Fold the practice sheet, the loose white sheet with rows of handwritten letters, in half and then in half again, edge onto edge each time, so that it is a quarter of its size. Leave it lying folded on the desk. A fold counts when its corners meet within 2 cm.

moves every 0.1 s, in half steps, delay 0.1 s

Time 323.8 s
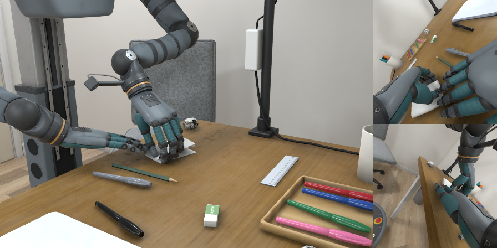C517 R451588455524596513585473545029t555604574i527644597m505652604r482645597l460623585e364517445 L480578459507600502435503576024t517455622i522416625m505416626r488415622l472413610e497520533

Rm498500498
Rm498501497
R499504503m498501496r500501499
R496504506497506504500m498501495r501500500
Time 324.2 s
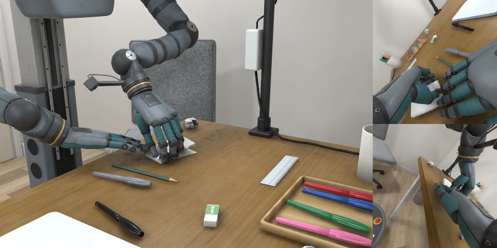C517 R451588455524596513585473545029t555604574i527644597m505652604r482644598l460623585e364517445 L480578459507600502436503576024t517455622i522416625m505416626r488415622l472413610e497520533

R493502510499512503500m498504492
R493500512498514501500m499503494r500500499
R493498514498516501500m501502499
R493500514500516500500m501501501
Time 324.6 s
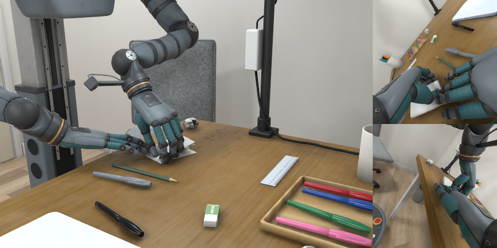C517 R450589456524597511588474539031t555604574i527644597m503656597r483644598l460623585e362517448 L480578459507600502435503576024t517455622i522416625m505416626r488415622l472413610e497520533

R496502515500516500500m501501501
R498504514500516500500m501497504
R497504512500514500500m500497505
Rm500497504
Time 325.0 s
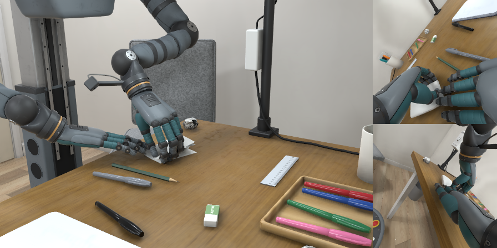C517 R449589459525597508592474528031t555604574i527644597m504656598r482645597l460623585e359517453 L480578459507600502435503576024t517455622i522416625m505416626r488415622l472413610e497520533

hold
Rm500497503
hold
Rm500497503
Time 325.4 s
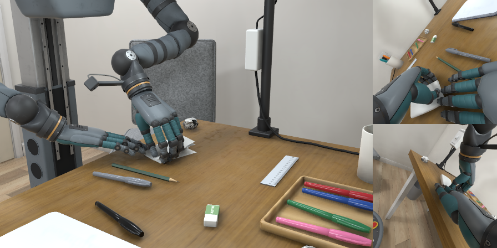C517 R449589460525596507593474525030t555604574i527644597m504654600r482645597l460623585e359517455 L480578459507600502435503576024t517455622i522416625m505416626r488415622l472413610e497520533

hold
R499502503m500497504
R499506503
R499508503
R498510501m501496505
Rm501495506
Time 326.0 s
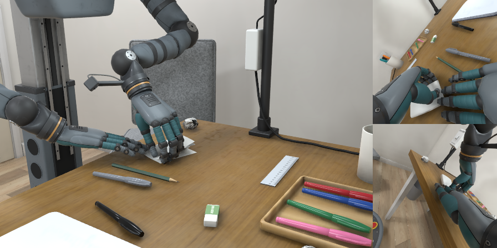C517 R449590460526596507593473525031t555604574i527644597m504655600r482645597l460623585e359517455 L480578459507600502435503576024t517455622i522416625m505416626r488415622l472413610e497520533

R498508501
R499510503m500494507
R499510503m500494507
R498510501m500493507
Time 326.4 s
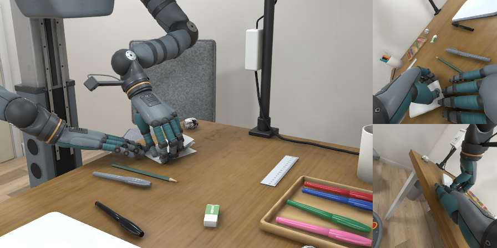C517 R449591460526596507593473525031t555604574i527644597m505655600r482645597l460623585e359517455 L480578459507600502435503576024t517455622i522416625m505416626r488415622l472413610e497520533

R498510501m499493507
R498510501m499493507
R498512501m499493507
hold
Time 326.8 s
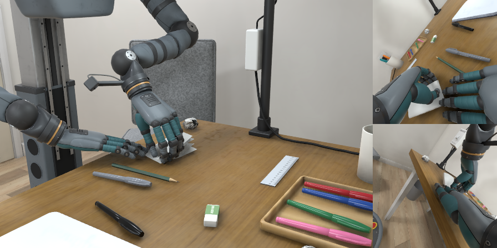C517 R450592460527596507593472525030t555604574i527644597m505654601r482645597l460623585e360518455 L480578459507600502435503576024t517455622i522416625m505416626r488415622l472413610e497520533

R498510501m498493508
R497512499m498493508
R497512499
R497512499m498492509
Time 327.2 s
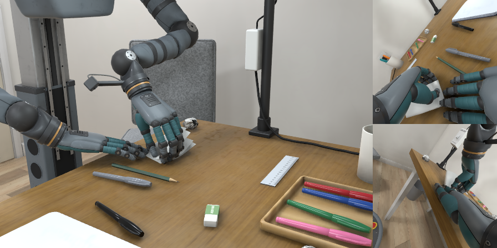C517 R450593460527596507593472525030t555604574i527644597m505655600r482645597l460623585e360518455 L480578459507600502435503576024t517455622i522415625m505416626r488415622l472413610e497520533

hold
R497512499m497491510
R497514499
R497514499m497490510
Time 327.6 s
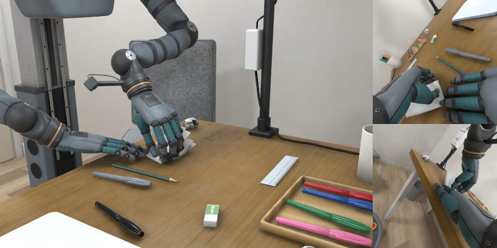C517 R450593460528596507592471525031t555604574i527644597m505655600r482645597l460623585e360518455 L480578459507600502435503576024t517455622i522415625m505416626r488415622l472413610e497520533

Rm497489511
hold
Rm497489512
Rm497489512
Rm497488512 L500504504501498502500
R496516497 L502498504502498504500
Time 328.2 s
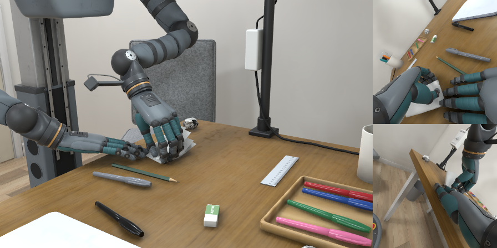C517 R450593460528596507592471525031t555604574i527644597m505655600r482645597l460623585e360518455 L480578459507600502435503576024t517454622i522415625m505416626r488415622l472413610e497520533

L504488500501500506500
Rm497487513 L507480497502502508500t500501500
R495516498 L511476495502504508500
L510472493500506509500e522480499
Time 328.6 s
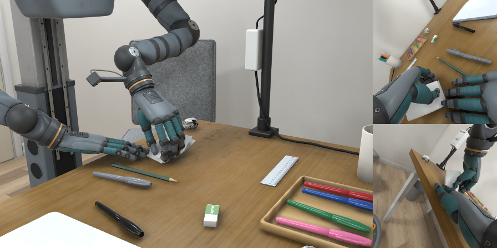C517 R450593460529596507592470526031t555604574i527644597m504655600r482645597l460623585e361518455 L481576459503600503435500576024t517455622i522416625m505415626r488415622l472413610e498519534

Rm498486514 L510470493501506511500
R495518498 L501502502500500500500
Rm498485514
Ri500501499m498485515 L495506504
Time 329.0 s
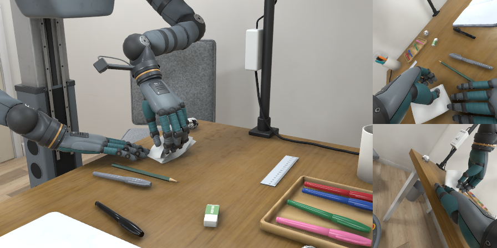C517 R450593460529595507592470525031t555604574i527644597m504655600r482645597l460623585e361518455 L482573457499600503438497578025t517455622i522417625m505416626r488415622l472413610e501516534

Ri500499500m498484515
R490516498i500499500m498484516
Ri500499501
R490518498m498483516 L501492502
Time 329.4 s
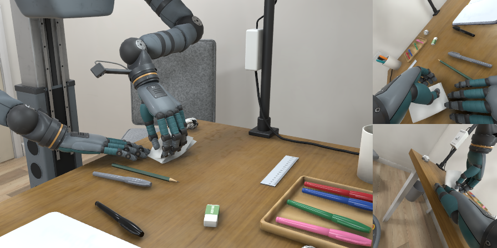C517 R451593460529595507592470525030t555604574i527644597m504655600r482645597l460623585e361519455 L482573458500600503437498578025t517455622i522417625m505416626r488415622l472413610e500517534

L502480499499502503500
Rm499482517 L504472498500502504500
Rm499482517 L504470500501502506500
Rm499481517 L504472500501504506500
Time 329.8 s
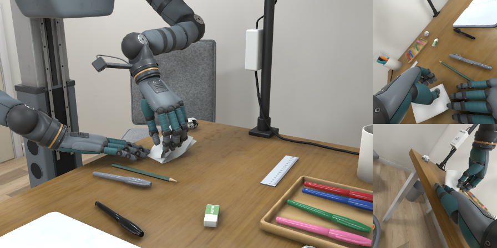C517 R451593460529595507592470525030t555604574i527644597m504655600r482645597l460623585e361519455 L482570458498600503438497578025t517455622i522417625m505416626r488415622l472413610e502516534

L505476502503504505500
Rm499481518 L502480508503504505500
Rm499481518 L498482514500506504500
L495484522500506504500
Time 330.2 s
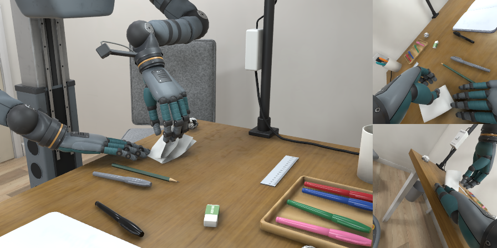C517 R451593460529595507592470525030t555604574i527644597m504655600r482645597l460623585e361519455 L483565458495600504440493580025t517455622i522417625m505416626r488415622l472413610e504513535

Rm499480518 L492488530501508506500
L488492536501510506500
L489496538502510504500
R490520498m499479518 L489502538502510504500
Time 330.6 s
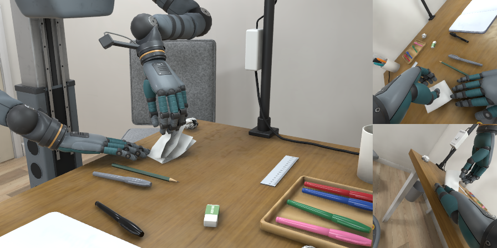C517 R451593460529595507592470525030t555604574i527643597m504654601r482645597l460623585e361519455 L481562464491599505446491583025t517455622i522417625m505416626r488415622l472413610e507512541

L488508536502510504500
L488514535501508502500e506494531
L487518533501508502500
L488520526501506502500
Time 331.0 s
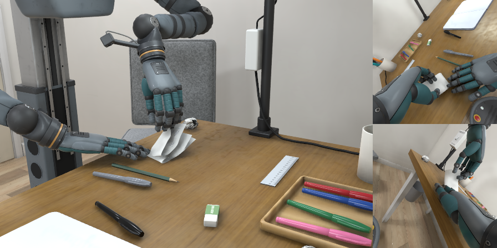C517 R451593460530595507592469525030t555604574i527643597m504654601r482645597l460623585e361518455 L478563472489599507452489587025t517455622i522417625m505416626r488415622l472413610e508511547

L491522519501506502500
L494524511
Rm499479518 L496524506
L495526504
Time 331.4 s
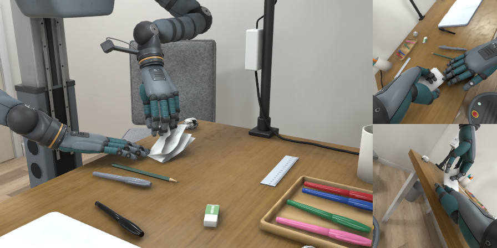C517 R451593460530595507592469525030t555604574i527643597m504654601r482645597l460623585e361518455 L476568476488599508456488589024t517455622i522417625m505416626r488415622l472413610e507512552

L497528504
L498528501
L498528501
L497520499
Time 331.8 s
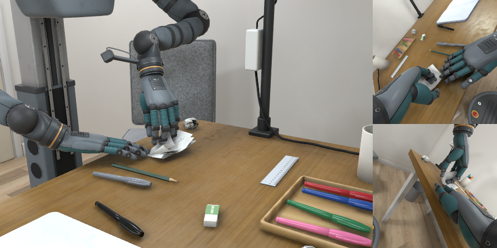C517 R451593460530595507592469525030t555604574i527643597m504653602r482645597l460623585e361518455 L476573477488599508456488589024t517455622i522417625m504416626r487415622l472413610e505514552

L496510500
hold
hold
L498492501
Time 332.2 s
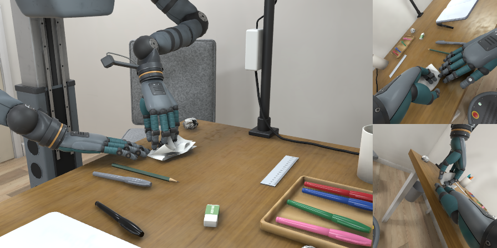C517 R451593460530595507592469525030t555604574i527643597m504654602r482645597l460623585e361518455 L476576476489599507456488589024t517455622i522417625m504416625r487415622l472413610e504514552

L500480500
L505474496
L506472493
L507474488
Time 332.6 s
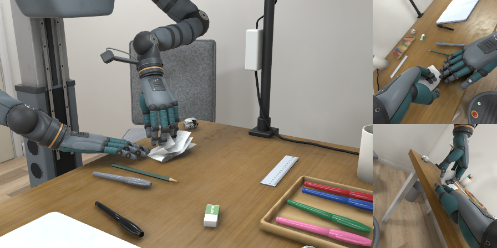C517 R451593460530595507592469525030t555604574i527643597m504654602r482645597l460623585e361518455 L476572476488599508456488589024t517455622i522417625m505416626r488415622l472413610e505514552

L510476484e513486485
L516474482
L517474481
L519474480
